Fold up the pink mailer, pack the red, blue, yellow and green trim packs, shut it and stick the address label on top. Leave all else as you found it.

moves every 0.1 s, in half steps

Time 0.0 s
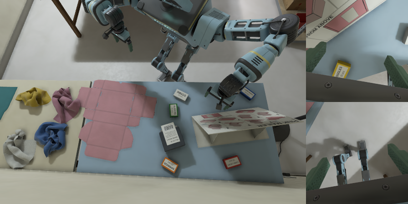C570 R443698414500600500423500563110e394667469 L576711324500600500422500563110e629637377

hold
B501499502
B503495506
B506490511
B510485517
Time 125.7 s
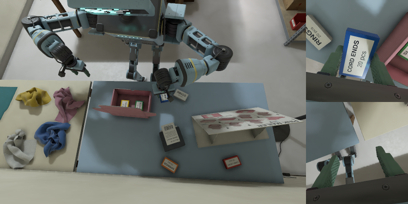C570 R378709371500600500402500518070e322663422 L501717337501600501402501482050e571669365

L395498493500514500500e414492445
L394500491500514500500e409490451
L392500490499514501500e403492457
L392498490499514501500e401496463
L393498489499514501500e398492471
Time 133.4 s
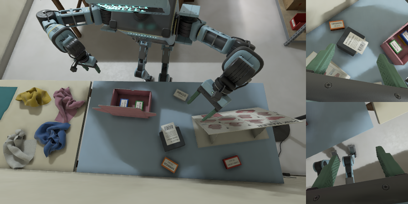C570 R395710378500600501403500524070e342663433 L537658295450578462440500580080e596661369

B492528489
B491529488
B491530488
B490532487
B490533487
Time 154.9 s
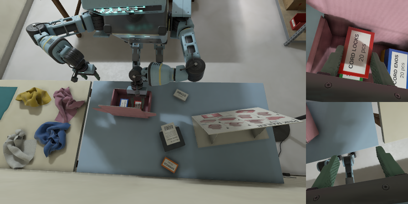C570 R395710363500600500400500508070e333663409 L464731323494578437400500510050e543679356

L501532501
L499514501
L499508501500500500514
hold
L500502500
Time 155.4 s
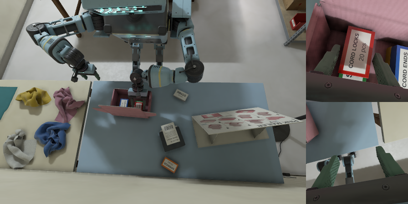C570 R395710364500600500400500508070e333663409 L464736323494578437400500510064e543682356

hold
hold
hold
L500488500
L501468501
L502434504e504460501
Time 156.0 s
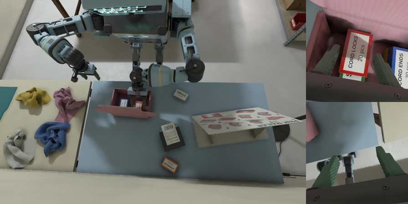C570 R395710363500600500400500508070e333663409 L464731323494578437400500510064e544680356

L506408505501502499504e510442504
L520410511504510496500
R497500494500496500503 L540430515510520493495
R487492464501476499500 L567452510514536488500
R475482430501454499494 L588468502516548482500
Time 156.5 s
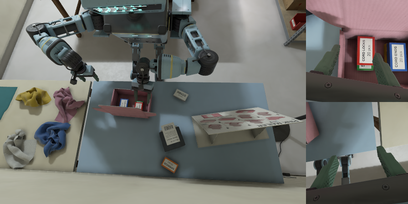C570 R393708358500600501400500495072e334663408 L475711326488583445405506531063e556668360

R468478413501444499500 L599476496518554481500
R467478409501442499496e512500478 L602474493520554481496e597488551
R471476413501442499500e532492459 L600472495520554481500e581486548
R481474417501440499497e538492453 L593470494519554479500
R501472425501440499500e545486452 L573470489519554479500
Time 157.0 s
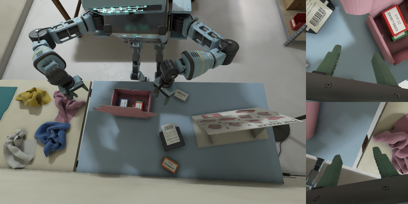C570 R386702335502600504418504443058e341662397 L502703324482594470434511575059e580665373

R518468430499442499497 L546466480520554481496
R536462435499442499500 L513464468519554479500
R549458441501442499500 L486458457518554481500
R557462450501446499500 L463458449516550482500
R562466457500450497495 L451460447513546482495
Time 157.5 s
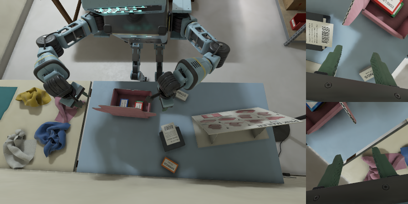C570 R398691319502600506458506409051e359657382 L500693314489599495479503598050e566660366

R558470464499456499500 L450462454512540484500
R550472470500462500500 L456468462511534485500
R544474473500466500500 L462472465509530487500
R539476476499470499500 L468476467507526490500
R522486488500484500500 L481486482503516494500
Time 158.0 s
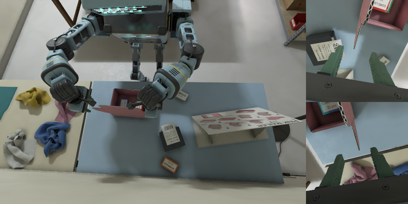C570 R410684311501600506490507401050e377653374 L490685304500600507509493599050e535654359

R507496495500496500500 L494496495500506497500
hold
R500500500
R499508501500500500496e494496503 L500508500499498499496
R496532502 L501534501
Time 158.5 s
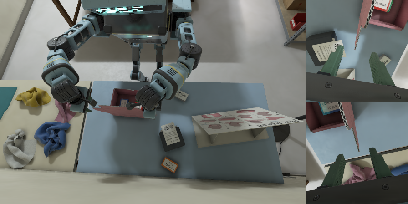C570 R411686311501600506491506401046e378653374 L489686304501600506509494599046e533653359

R496556502500498500488 L503558503500500500484e530524495
R497564503 L504564501
R499556504500500500480 L500556503500500500480
R497538503 L500540503
R500520500500500500480 L500520500500498500481
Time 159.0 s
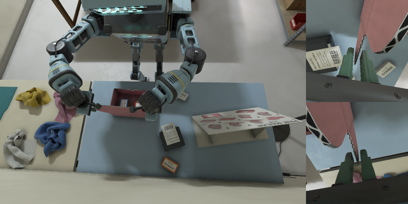C570 R410699312500600506491506401007e372660374 L490700304501600506509494599007e539660358

R500508500 L500508500
hold
hold
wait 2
R500504500500504500500 L500504500500498500500
R503504506499516501500 L499502504500484500500
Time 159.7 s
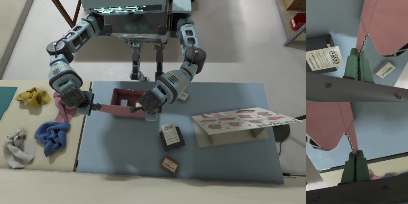C570 R410699312500600507490507401002e372660374 L490700305501600507508493599002e540661358

R503502511499532501500 L499502510499468499500
R508502518497546503500e482490511 L496502519499452499500
R511502521497558503500 L495502523497442497500
R516502523497566503500 L493500526497434497500e521490506
R519504523497570503500 L488500527496430499500e520490505
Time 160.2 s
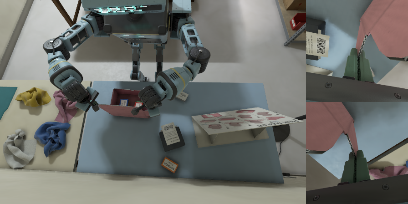C570 R412699317500600505448504415002e368659377 L489700310501600505464496593002e545660359

R522504523494570503500 L484500526496430499500e516488506
R522504520494568503500 L481500523494432500500
R525506520494570500500 L478502523494432500500
R528508517492572500500 L475502521493430502500
R529508513490570499500e496486507 L474504519492432503500
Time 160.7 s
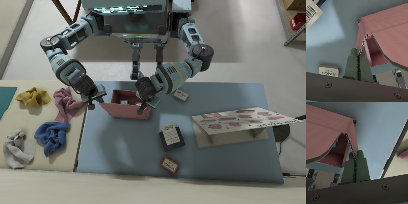C570 R418700323500600498407499464002e365657379 L484700317500600499414501552002e547658360

R526508510490566499500 L474506517490434505500
R524508506491560498500 L475506512490440505500e497488503
R521508503490552496500 L478506509490448505500e499486504
R516512506484538496500 L485508511486462506500
R510516510477524498500 L493514513478478507500
